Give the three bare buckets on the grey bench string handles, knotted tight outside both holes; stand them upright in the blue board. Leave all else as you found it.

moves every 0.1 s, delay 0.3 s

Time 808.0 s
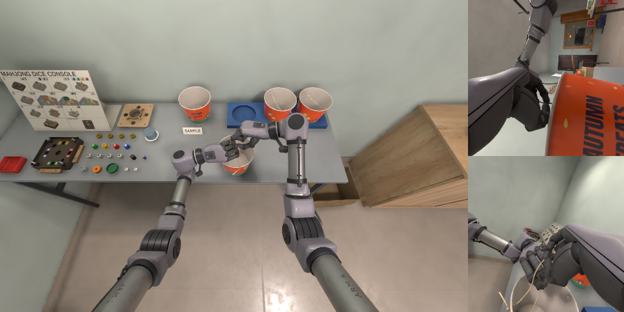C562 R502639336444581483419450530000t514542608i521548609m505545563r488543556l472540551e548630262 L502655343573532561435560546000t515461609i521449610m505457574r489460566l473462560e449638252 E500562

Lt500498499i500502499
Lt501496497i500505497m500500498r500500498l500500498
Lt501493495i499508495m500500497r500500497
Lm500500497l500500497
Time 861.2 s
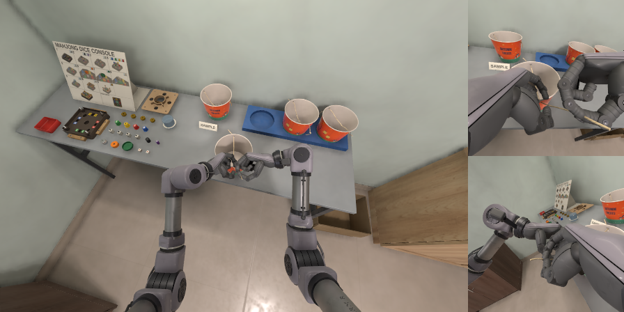C563 R501647302437549440431500573000t515542609i521549610m505544564r488542557l472539552e545644235 L498660314566574489498488401005t515468609i522439610m505457574r489460566l473462559e449650220 E500562

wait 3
Lt500498500i500502500
Lt500494500i500505500
hold
Li500505500
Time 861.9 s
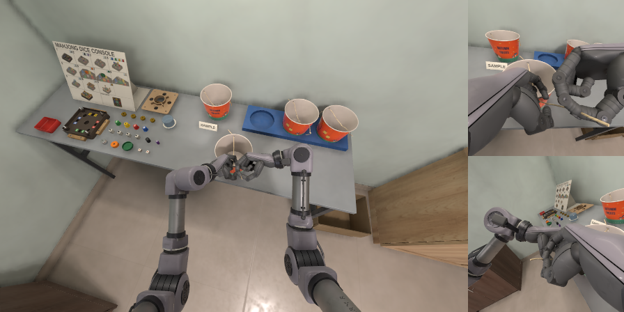C563 R501647302437549440431500573000t515542609i521549610m505544564r488542557l472539552e545644235 L499662314566575490497488401005t515468609i522439610m505457574r489460566l473462559e451650219 E500562

Lt500497500i500505500
Lt500497500i500505500
Lt500497499i500505499
Lt500496499i500505498
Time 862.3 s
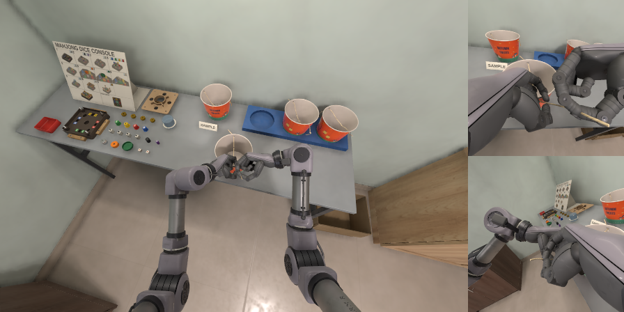C563 R501647302437549440431500573000t515542609i521549610m505544564r488542557l472539552e545644235 L499662314566575490497488401000t516462609i522446610m505457574r489460566l473462559e451650219 E500562

Lt500495499i500505498
hold
Lt500495500i500504499
Lt501495500
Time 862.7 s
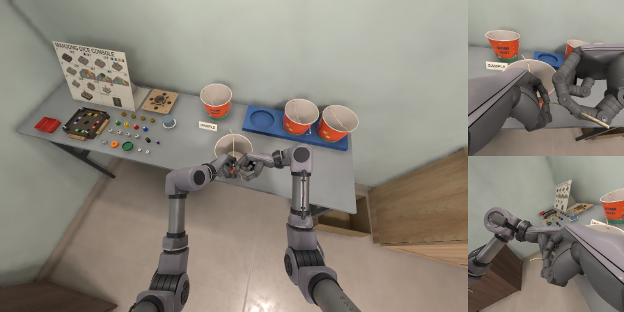C563 R501647302437549440431500573000t515542609i521549610m505544564r488542557l472539552e545644235 L499662314566575490497488401000t515459609i521450609m505457574r489460566l473462559e451650219 E500562

Lt501494499
Lt501496497i500504497m500500499r500500499
Lt501495496i499506496m500500497r500500497l500500498
Lt501494496
Lm500500497r500500497l500500497
Lm500500497r500500497
Lm500500497l500500498
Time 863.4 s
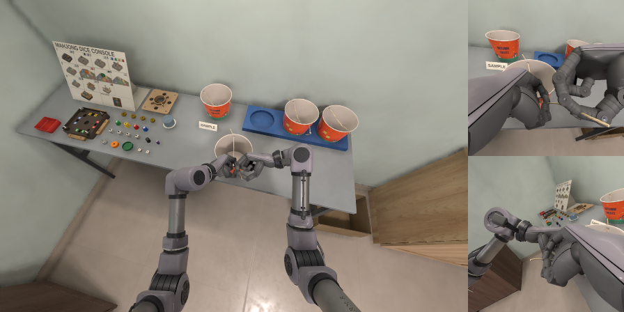C563 R501647302437549440431500573000t515542609i521549610m505544564r488542557l472539552e545644235 L499662314566575490497488401000t514458609i521451610m505457573r489460564l473462558e451650219 E500562

Lm500500497r500499497l500500498
Lm500500497l500499498
L500500500500499500500m500499498
R500500501498501500500 L499500500497495498500
R499501502495503500500 L498500500494490496500
R498502505491506501500 L495501500488482492500
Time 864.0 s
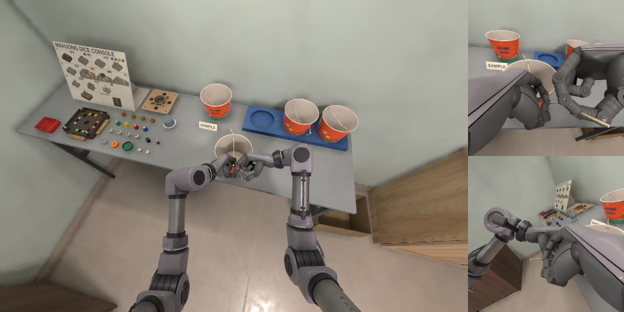C563 R501647302437549440431500573000t515542609i521549610m505544564r488542557l472539552e545644235 L499662314566575490498488401000t514458609i521451610m505456567r488459559l473461554e451650219 E500562

R498503506487509502500 L493501500483474488500
R498503507484511503500 L492501500480470486500
R498503508483511503500 L493501499478468485500
R499503509482510503500 L495501499477468483500
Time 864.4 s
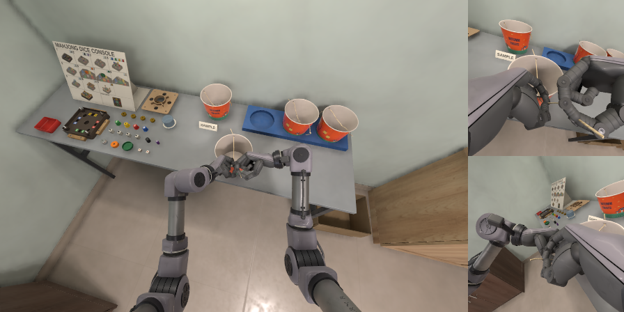C563 R500647304431540440437508577000t515542609i521549610m505544564r488542557l472539552e546645235 L498662314575566496520471406000t514458609i521451610m505456567r488459559l473461554e451650217 E500562

R501503509481508504500 L496501500477470481500
R503503509479507505500 L497501500476470479500
R504503510478506504500 L498501500476471477500
R505501509477506503500 L500501500476474475500
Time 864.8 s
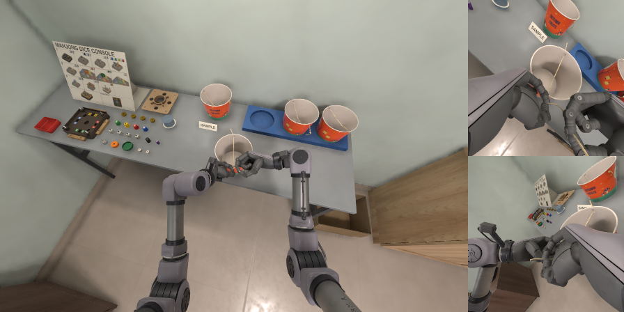C562 R501651313423524441446524580000t515542609i521549610m505544564r488542557l472539552e550648241 L498664321586549514545441433000t514458609i521451610m505456567r488459559l473461554e455654221 E500562

R505500509476506501500 L501501501476477474500
R506500508474507498500 L503500502475479472500
R506499507473507495500 L504500503474481470500
R506502504475506494500 L504499504472483472500
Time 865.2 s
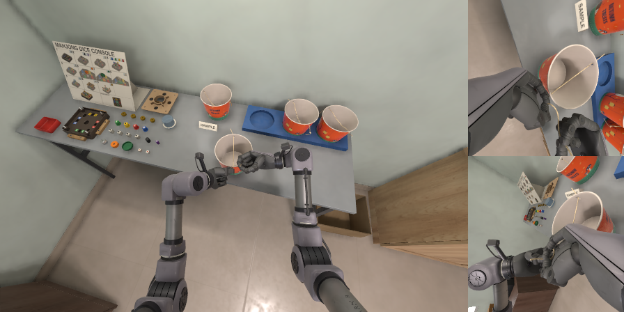C563 R501648311416500445452547574000t515542609i521549610m505544564r488542557l472539552e550644236 L496661315590527535536410477000t514458609i521451610m505456567r488459559l473461554e450651215 E500562

R506506502478506495500 L503499504470484476500
R507510501482506497500 L502499503467484480500
R507514499485505497500 L502500502465485483500
R505517499486506497500 L502499503463486484500
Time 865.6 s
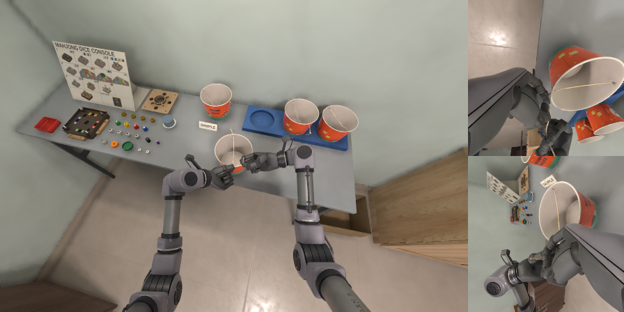C562 R505651321411486457463577552000t515542609i521549610m505544564r488542557l472539552e555646245 L499663324583509556493404526000t514458609i521451610m505456567r488459559l473461554e448653226 E500562

R502519499486507497500 L501499503462485485500
R497520499486509498500 L500499501462485487500
R493523498484511498500 L499499499462485489500
R491525496478513500500 L500498499464484494500
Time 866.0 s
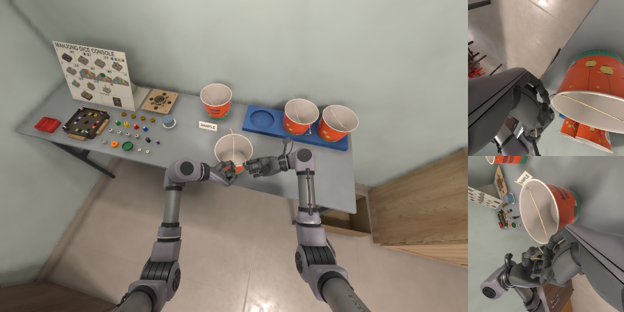C562 R507658321407482468470588537000t515542609i521549610m505544564r488542557l472539552e556647243 L499663326573522565462434565000t514458609i521451610m505456567r488459559l473461554e447651234 E500562

R489524494473514504500 L502498501466484500500
R489522491468514507500 L505498503468484504500
R489519490469513510500 L505498505470487506500
R487512491479510516500 L504498504468494502500
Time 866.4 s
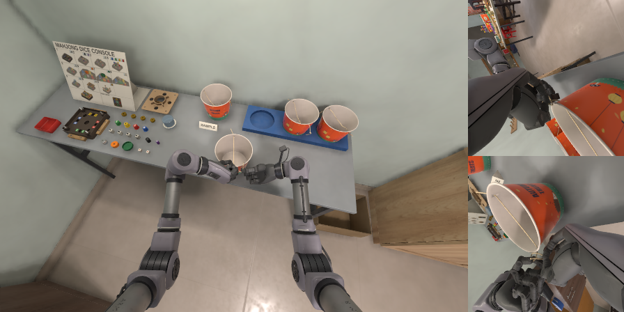C562 R504666320403476489475595517000t515542609i521549609m505544564r488542557l472539552e554649238 L499663325562546563442474577000t514458609i521451610m505456567r488459559l473461554e447649239 E500562

R484504493493507521500 L501499503468501495500
R483496496506504523500 L498500502470506488500
R484492497515502523500 L497500501472509484500
R488492498515501519500 L498500501478509486500
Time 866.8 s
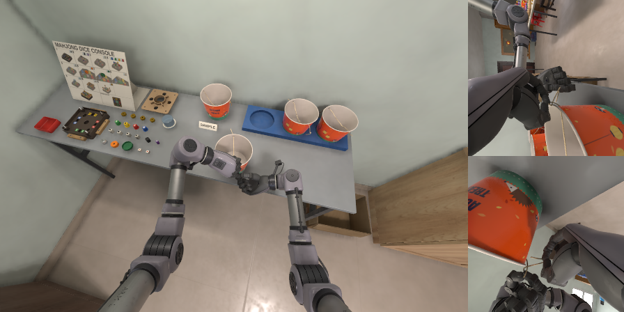C562 R498672317412456517454588489000t515542609i521549609m505544564r488542557l472539552e551652230 L500664326554575538433512573000t513458609i521451610m505456567r488459559l473461554e448641252 E500562

R492493499511501514500 L499501501485507490500
R495496499507501508500 L499501500492503495500
hold
hold
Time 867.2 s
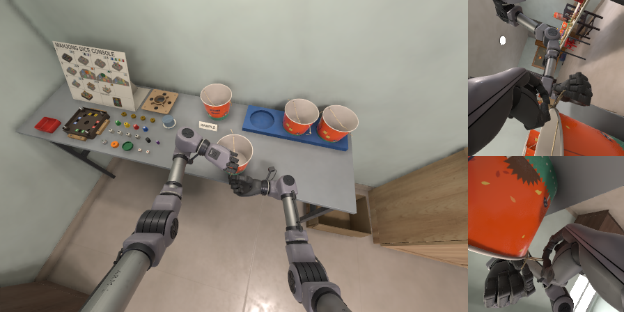C563 R492665309428432510432573505000t514541609i521549609m505544564r488542557l472539552e548649224 L498661319571570507447546572000t513458609i521451610m505456567r488459559l473461554e443629258 E500562

L501501499500500500500
hold
R501500500
R502500500
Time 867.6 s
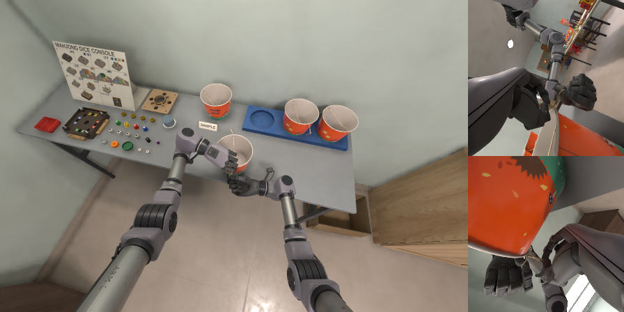C562 R493668316431428507429570507000t514542609i521549609m505544564r488542557l472539552e550651234 L500664325573569504448550569000t513458609i521451610m505456567r488459559l473461554e446629267 E500562

R504500500499499500500
R505499500499498501500
R503497500498497502500
R500496500496496503500
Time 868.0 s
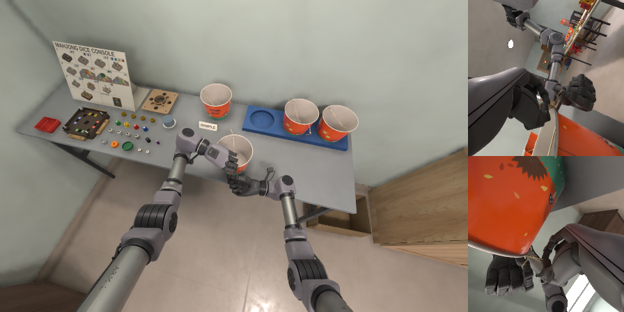C562 R494668316431428507429570507000t514542609i521549609m505544564r488542557l472539552e551651234 L500664325573568504449550569000t513458609i521451610m505456567r488459559l473461554e446629267 E500562

R497497500496496504500
R496498501497497503500
R497499501498498502500
hold
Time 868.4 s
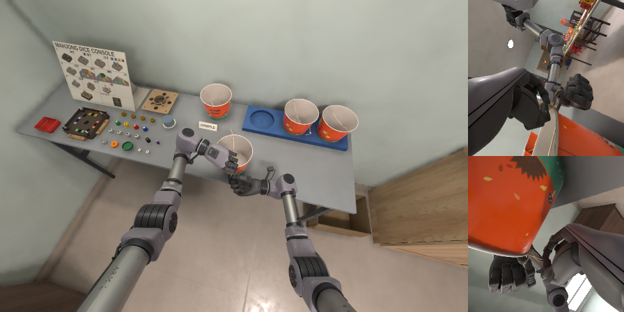C563 R492663309433426508426567501000t514542609i521549609m505544564r488542557l472539552e548647229 L498661318573568503450550570000t513458609i521451610m505456567r488459559l473461554e443626261 E500562

hold
hold
R500500499497500500500
R500501499494499500500
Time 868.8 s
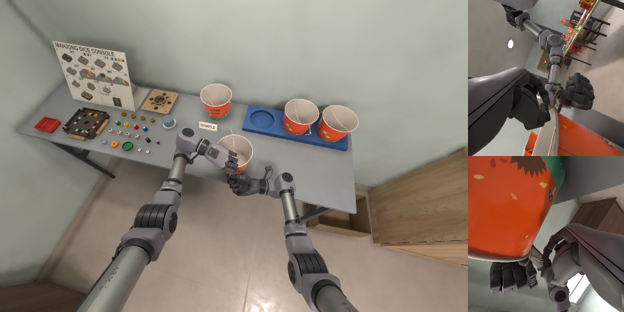C563 R492663309435425508424565498000t514541609i521549609m505544564r488542557l472539552e548647230 L498661318573568503450550570000t513458609i521451610m505456567r488459559l473461554e443626261 E500562

R500502497489498500500
R501502497486498501500
R502501497487499501500
R503501497490501501500
R505501498495505500500
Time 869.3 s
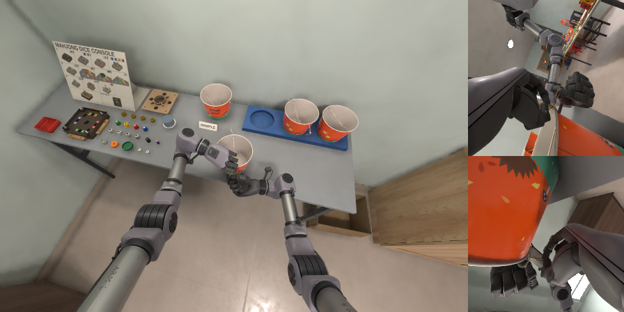C562 R494666315434426514425565488000t514542609i521549609m505544564r488542557l472539552e551651235 L500664325573568504449550569000t513458609i521451610m505456567r488459559l473461554e446629267 E500562

R506501499500508500500
R505500499507507499500
R502499500512505499500
R500498502516503498500 L500500501
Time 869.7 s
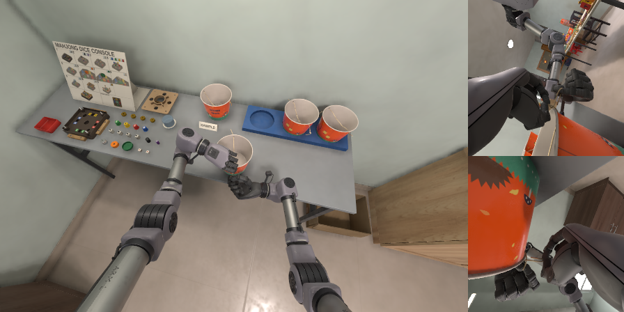C563 R493664308436428527423562485000t514541609i521549609m505544564r488542557l472539552e548650221 L498661318573568503450550570000t513458609i521451610m505456567r488459559l473461554e443626261 E500562

R499498502517502498500
R498498501513500498500
R496498501509498499500
R494498501505496499500
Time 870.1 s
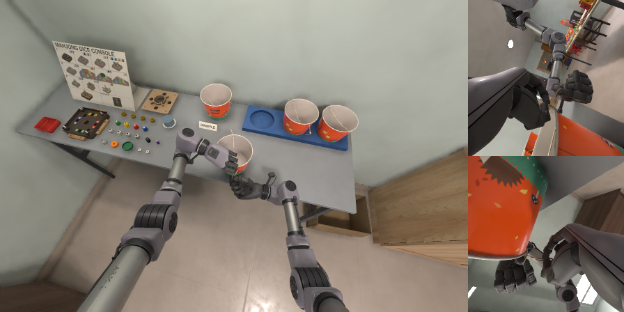C562 R496667315436425519424565498000t514542609i521549609m505544564r488542557l472539552e552653229 L500664325573568504449550569000t513458609i521451610m505456567r488459559l473461554e446629267 E500562

R493498502501495499500
R494499501500496500500
R497500500500497500500
R499500500
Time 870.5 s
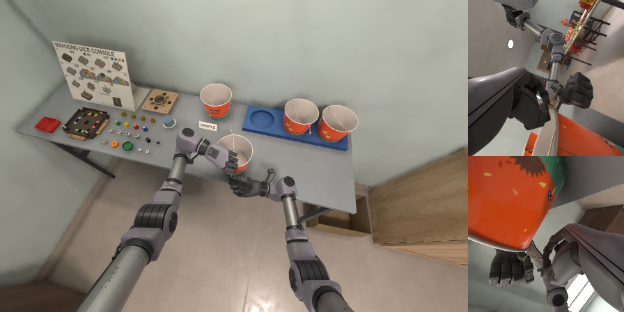C562 R494666315434425505425566506000t514542609i521549609m505544564r488542557l472539552e551651235 L500664325573569504448550569000t513458609i521451610m505456567r488459559l473461554e446629267 E500562

hold
hold
R500500501
hold
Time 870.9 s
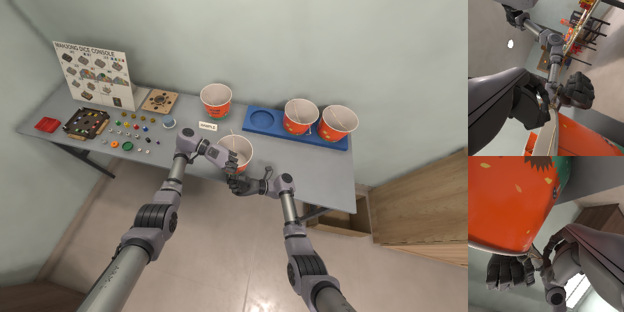C563 R491663308434425504425566504000t514542609i521549609m505544564r488542557l472539552e547647229 L498661318573568503450550570000t513458609i521451610m505456567r488459559l473461554e443626261 E500562

R500501502
R501501503
R501500505
R501500505
R501500504
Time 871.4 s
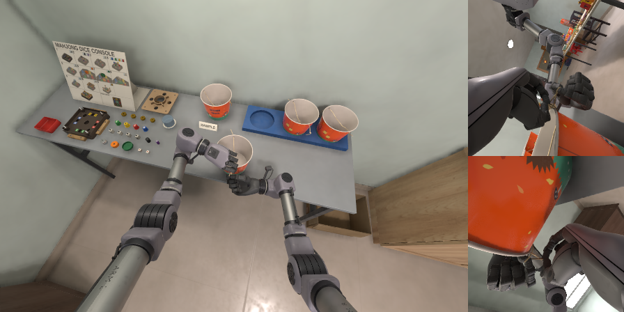C563 R491663309434425504425566504000t514542609i521549609m505544564r488542557l472539552e547647230 L498661318573568503450550570000t513458609i521451610m505456567r488459559l473461554e443626261 E500562

R502500504
hold
R501500502
hold
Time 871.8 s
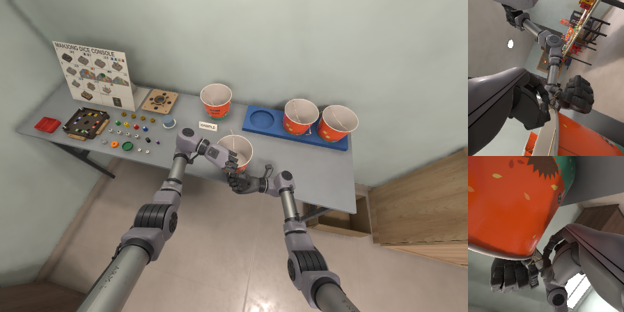C563 R492663311434425504425566504000t514542609i521549609m505544564r488542557l472539552e548646232 L498661318573568503450550570000t513458609i521451610m505456567r488459559l473461554e443626261 E500562

hold
hold
R500500499
R499500498
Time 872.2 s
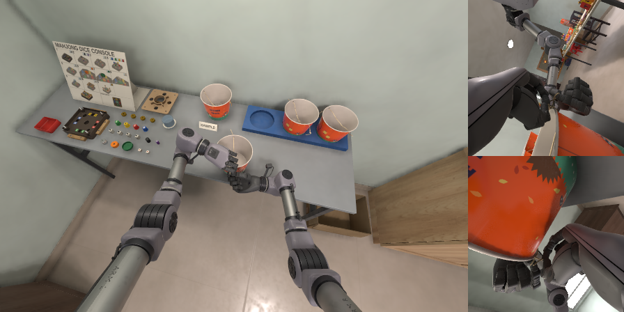C563 R492663312434425504425566504000t514542609i521549609m505544564r488542557l472539552e548645233 L498661318573568503450550570000t513458609i521451610m505456567r488459559l473461554e443626261 E500562

R498501496
R498501495
R498501494
R498501494
R499501496
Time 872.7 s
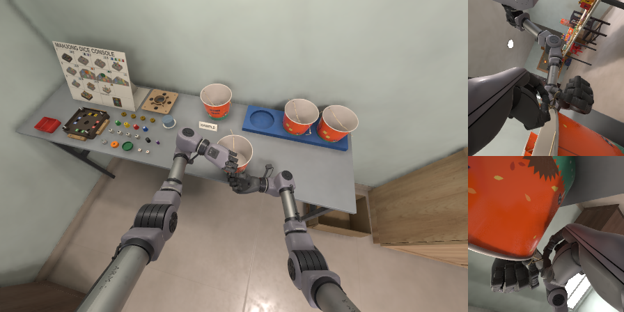C563 R491663310434425504425566504000t514542609i521549609m505544564r488542557l472539552e548646231 L498661318573568503450550570000t513458609i521451610m505456567r488459559l473461554e443626261 E500562

R500501498
R500500499
R500500499
hold
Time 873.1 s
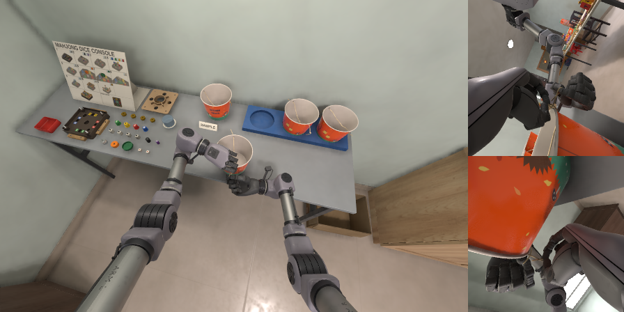C562 R493666315434425503425566503000t514542609i521549609m505544564r488542557l472539552e550650237 L500664325573568504449550569000t513458609i521451610m505456567r488459559l473461554e446629267 E500562

hold
R499500500
hold
R498500501
R497500502
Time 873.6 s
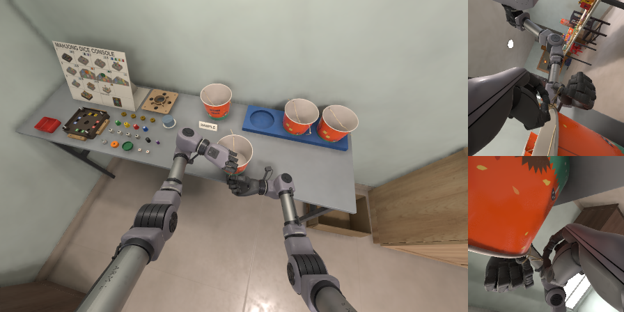C563 R491663308434425504425566504000t514542609i521549609m505544564r488542557l472539552e547647229 L498661318573568503450550570000t513458609i521451610m505456567r488459559l473461554e443626261 E500562

R497500502
R497500502
R498500503
R499500503
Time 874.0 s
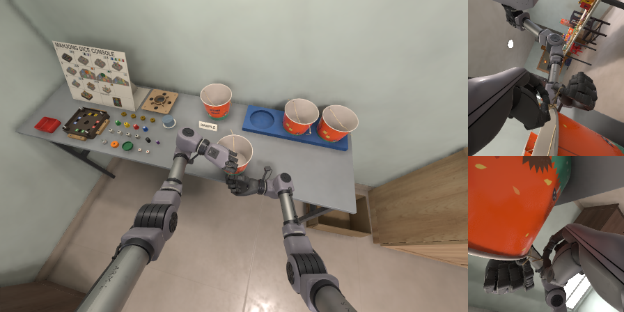C563 R490663309434425504425566504000t514541609i521549609m505544564r488542557l472539552e546647230 L498661318573568503450550570000t513458609i521451610m505456567r488459559l473461554e443626261 E500562

R501500503
R502500503
R503500503
R503501503
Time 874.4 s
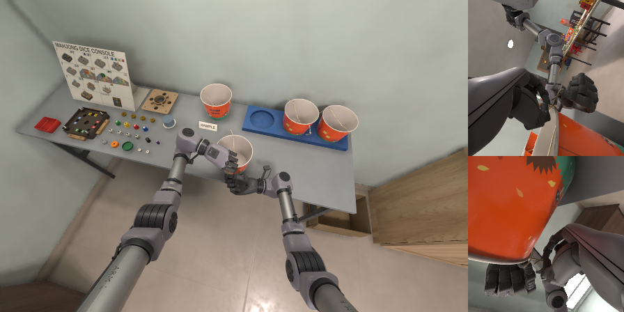C563 R489664310434425504425566504000t514542609i521549609m505544564r488542557l472539552e546646231 L498661318573568503450550570000t513458609i521451610m505456567r488459559l473461554e443626261 E500562

R503501502
R503500502
R503499503
R502500503
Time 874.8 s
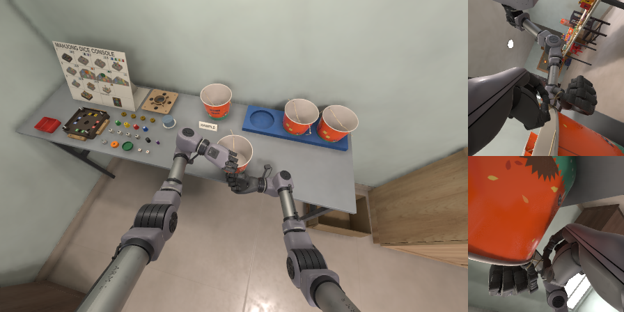C563 R491664311434425504425566504000t514542609i521549609m505544564r488542557l472539552e547645233 L498661318573568503450550570000t513458609i521451610m505456567r488459559l473461554e443626261 E500562

R502500503
hold
hold
hold
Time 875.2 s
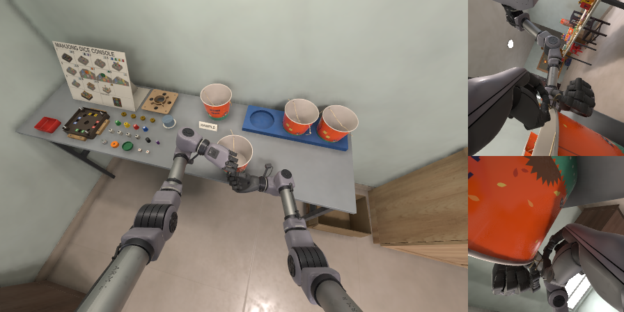C563 R492664312434425504425566504000t514542609i521549609m505544564r488542557l472539552e548645235 L498661318573568503450550570000t513458609i521451610m505456567r488459559l473461554e443626261 E500562

R500500499499499500500
R500499497497498498500
R500499495494497496500
R500499492492496493500
R500497492489495491500
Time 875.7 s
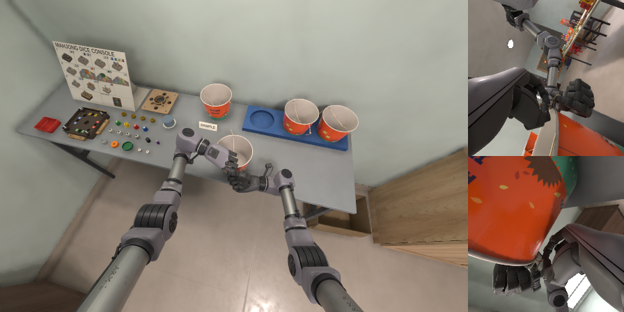C563 R492664312434425504425566503000t514542609i521549609m505544564r488542557l472539552e548645235 L498661318573568503450550570000t513458609i521451610m505456567r488459559l473461554e443626261 E500562

R501496493487494488500
R501496495487493487500
R501496496488494488500
R500497498491495491500
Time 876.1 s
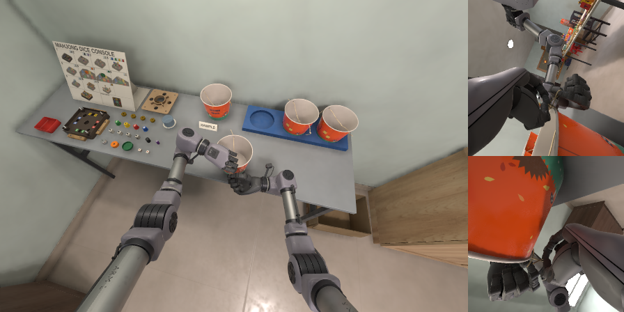C563 R492663309425434510433574489000t514542609i521549609m505544564r488542557l472539552e547648228 L498661318573568503450550570000t513458609i521451610m505456567r488459559l473461554e443626261 E500562

R500499498494497494500
R500499499497499497500
hold
hold
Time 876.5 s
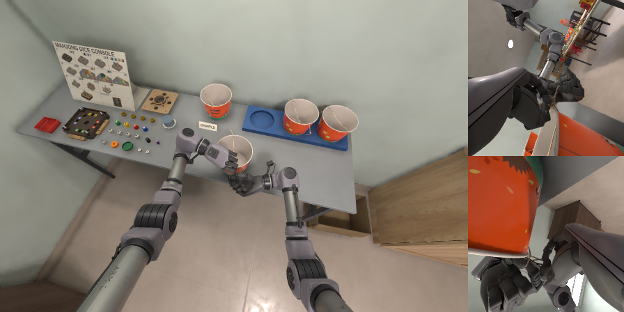C563 R491662308415449512448580471000t514542609i521549609m505544564r488542557l472539552e546648227 L498661318573568503450550570000t513458609i521451610m505456567r488459559l473461554e443626261 E500562

hold
R501500500502501502500
R502502500503502504500
R503504499505505506500
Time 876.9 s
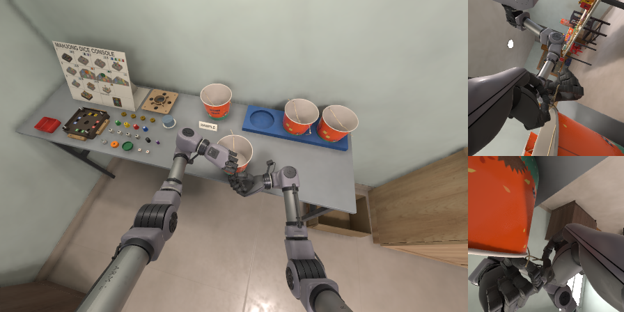C562 R493665314414450512449581469000t514542609i521549609m505544564r488542557l472539552e549651234 L500664325573568504449550569000t513458609i521451610m505456567r488459559l473461554e446629267 E500562

R504506499507507508500
R502508499506508509500
R500509500504507509500
R497508500503505507500
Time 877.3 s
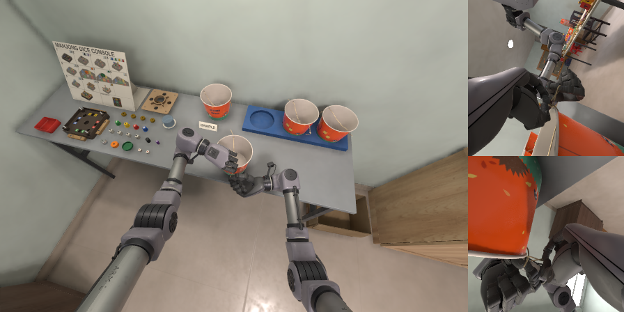C563 R492663307418444514442578477000t514542609i521549609m505544564r488542557l472539552e547648225 L498661318573568503450550570000t513458609i521451610m505456567r488459559l473461554e443626261 E500562

R494506501504502505500
R492505501506500502500
R491503501508499500500
R491502501510499500500
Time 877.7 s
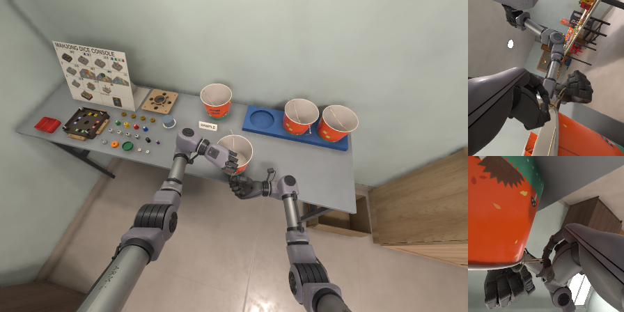C562 R494669314427433515432572487000t514542609i521549609m505544564r488542557l472539552e551652232 L500664325573568504449550569000t513458609i521451610m505456567r488459559l473461554e446629267 E500562

R492501502512499500500
R494499503515499501500
R497497504517500501500
R500496504515501502500
